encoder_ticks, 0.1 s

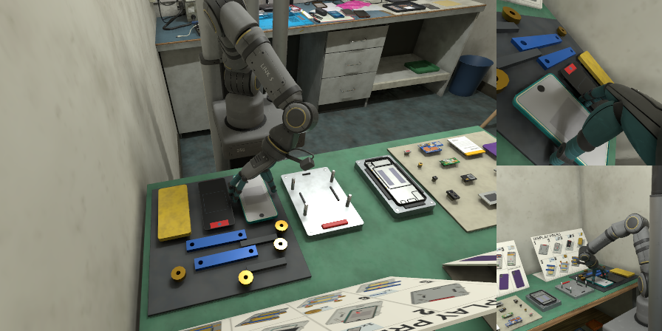R joints 36 27 49 110 -60 75 129, 454 -64 824, 0 -2 -100, 3 -100 2, 81, tips 12 -10 103, 18 89 104, 3 90 105. Torso joints 419. Base. Camera 921 -167 1337, -74 14 -66, 22 97 -4
2453,2352,2609,3294,1363,2906,3518,81,12,-10,103,18,89,104,3,90,105,419,0,0,2048

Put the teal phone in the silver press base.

2453,2353,2608,3295,1362,2905,3520,81,12,-7,104,18,86,105,4,89,106,419,0,0,2048
